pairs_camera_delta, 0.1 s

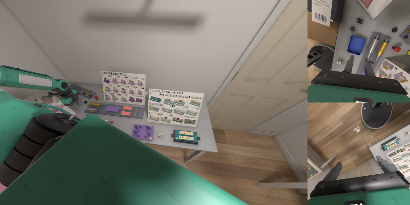R 530 177 284, 0 62 78, -88 -38 30, 110. L -569 26 777, 1 62 79, -2 -79 62, 30. Base. Head 29 52. Camera 827, 0 -62 -78

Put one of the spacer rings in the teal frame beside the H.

R: position x=+0 y=+0 z=+0 | L: position x=-44 y=-10 z=+12 rotation rx=+0.4 ry=-0.8 rz=-0.1 | base forward=+0 left=+0 turn_left=+0.0
